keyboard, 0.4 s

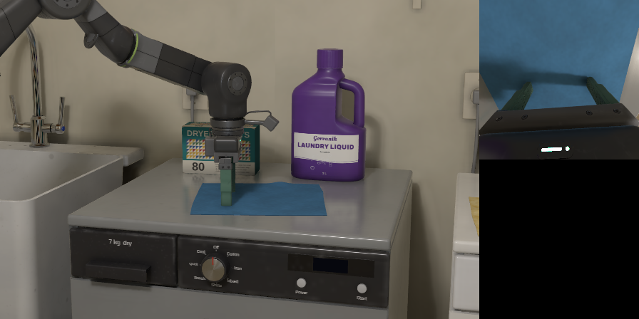R -24 384 1558, 0 100 0, -5 0 -100, 100. Camera 1248, 0 20 98, 100 0 0

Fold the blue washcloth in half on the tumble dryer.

> a55 s3
